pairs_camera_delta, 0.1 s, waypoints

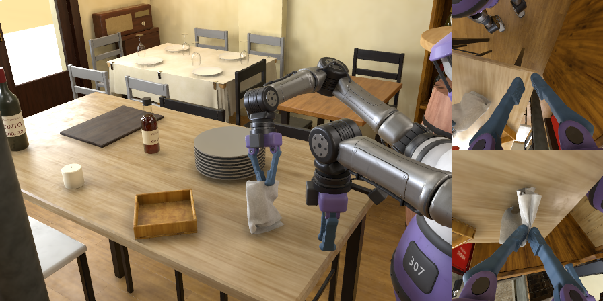R 103 79 1179, 6 100 -3, 81 -7 -58, 2. L 195 171 884, 3 90 44, -8 44 -89, 14. Camera 711, -3 -90 -44

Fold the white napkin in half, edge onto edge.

R: position x=-5 y=-11 z=-2 rotation rx=+6.8 ry=-0.7 rz=+1.1 grip=+3 | L: position x=+0 y=+0 z=+0
